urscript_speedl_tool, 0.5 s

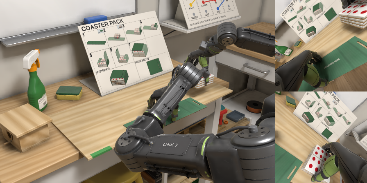R 232 521 1116, 0 100 1, -63 -1 77, 92, tips 14 -6 124, 21 100 125, 4 100 126, -12 100 122, -28 97 106. L 99 590 938, -1 100 0, 63 1 -78, 71, tips 13 -7 125, 21 -92 125, 4 -96 125, -12 -88 122, -28 -90 109. Base. Camera 615, 0 47 88, 100 0 0

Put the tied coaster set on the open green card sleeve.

speedl(in_tool([0.001, 0.000, 0.000, 0.00, 0.00, 0.00]), a=5) # right
rq_move(50) # right
set_thumb([0.000, 0.000, 0.000]) # right
set_index([0.000, 0.000, 0.000]) # right
set_middle([0.000, 0.000, 0.000]) # right
set_ring([0.001, 0.002, 0.000]) # right
set_little([0.000, 0.000, 0.000]) # right
speedl(in_tool([0.004, 0.007, 0.001, 0.00, 0.00, -0.05]), a=5) # left
rq_move(105) # left
set_thumb([0.000, 0.000, 0.000]) # left
set_index([0.000, 0.000, 0.000]) # left
set_middle([0.000, 0.000, 0.000]) # left
set_ring([0.000, 0.000, 0.000]) # left
set_little([0.000, 0.000, 0.000]) # left
set_base([0.000, 0.000, 0.000])
